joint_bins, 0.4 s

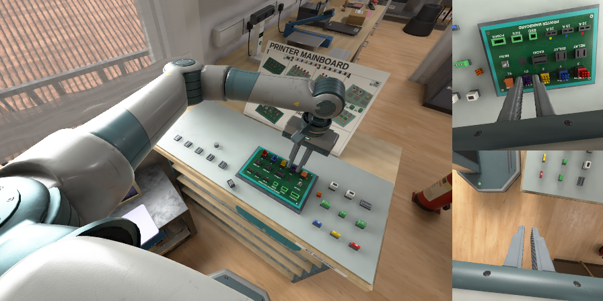R joints 109 74 -83 143 -66 101 -9, 343 -340 1088, 0 0 -100, 99 -16 0, 13. L joints 79 17 -85 103 -100 94 -104, 547 -3 901, 0 0 -100, 16 99 0, 19. Torso joints 705. Base. Camera 123 32 1425, 56 28 -78, 45 -90 0

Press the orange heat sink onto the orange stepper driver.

128 128 128 128 128 128 128 26 132 127 131 129 133 131 130 38 128 128 128 128
